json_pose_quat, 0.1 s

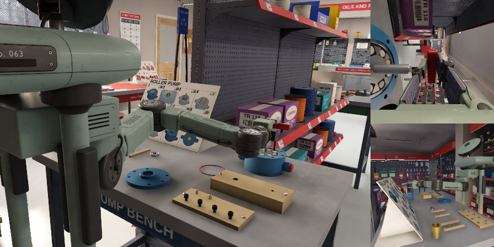R 821 -207 158, 99 11 0, 0 0 100, 21. Base. Camera -161 -561 399, 78 58 -24, 61 -79 3
{"arm": {"position": [0.821, -0.207, 0.158], "rotation": [0.472, 0.471, 0.526, 0.529], "gripper": 0.021}, "base": [0.000, 0.000, 0.000]}

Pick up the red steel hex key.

{"arm": {"position": [0.821, -0.209, 0.158], "rotation": [0.487, 0.485, 0.512, 0.515], "gripper": 0.000}}
